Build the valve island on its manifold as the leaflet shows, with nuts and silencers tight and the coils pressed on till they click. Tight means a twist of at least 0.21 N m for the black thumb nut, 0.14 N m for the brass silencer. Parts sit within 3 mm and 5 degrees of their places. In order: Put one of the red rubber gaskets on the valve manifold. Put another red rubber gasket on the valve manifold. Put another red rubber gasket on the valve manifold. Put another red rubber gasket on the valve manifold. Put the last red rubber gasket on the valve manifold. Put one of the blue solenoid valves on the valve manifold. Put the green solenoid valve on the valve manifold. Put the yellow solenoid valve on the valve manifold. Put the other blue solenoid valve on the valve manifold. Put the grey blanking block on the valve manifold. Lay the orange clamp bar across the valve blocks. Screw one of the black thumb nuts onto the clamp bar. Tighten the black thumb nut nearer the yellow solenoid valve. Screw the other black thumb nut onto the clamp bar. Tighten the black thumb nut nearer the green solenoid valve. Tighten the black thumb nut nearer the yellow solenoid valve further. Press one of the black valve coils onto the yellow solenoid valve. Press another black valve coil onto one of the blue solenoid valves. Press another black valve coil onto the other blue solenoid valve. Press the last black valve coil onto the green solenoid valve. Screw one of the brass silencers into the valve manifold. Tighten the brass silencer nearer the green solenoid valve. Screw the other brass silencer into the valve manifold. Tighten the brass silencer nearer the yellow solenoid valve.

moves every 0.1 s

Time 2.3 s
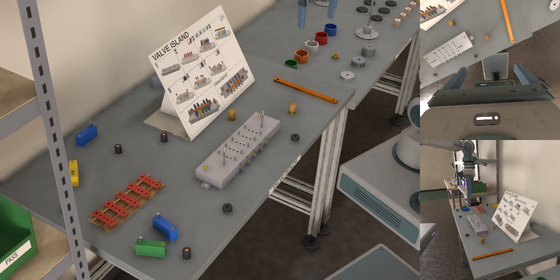C538 R580702647500600500581500558110e641632583

hold
R500497500
R500491500e500491500
R500483500e500482500
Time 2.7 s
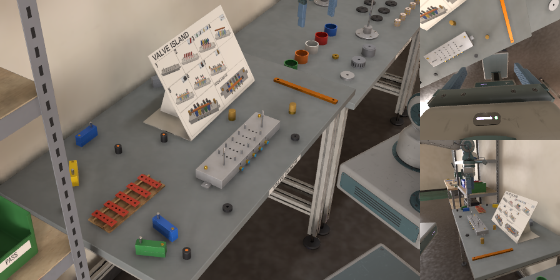C538 R580699647500600500581500558110e641631583

R500476500e500477500
R500473500e500478499
R500475500e500479499
R500479500e500479500
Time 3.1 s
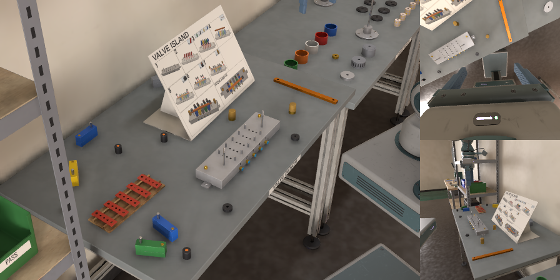C538 R580688646500600500581500558110e641622583

R501480500e501479500
R500481500e500479500
R500486500e500479501
R500494500
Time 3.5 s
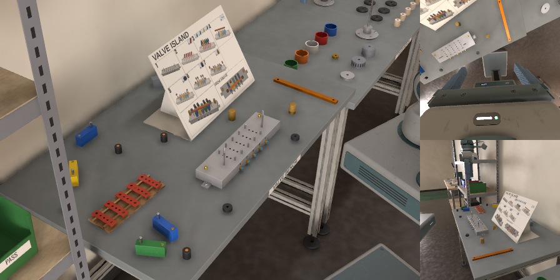C538 R580681646500600500581500559110e641613583

hold
hold
hold
R500499500
B500500501
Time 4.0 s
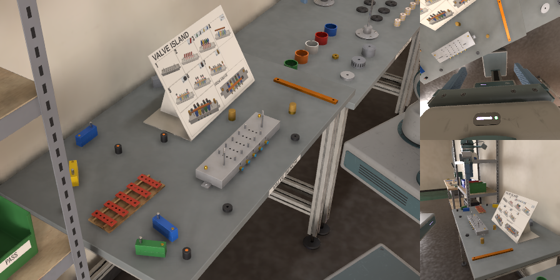C538 R580681646500600500581500558110e641612583

B499500509
B497500522
B495500538
R499499498 B493500552
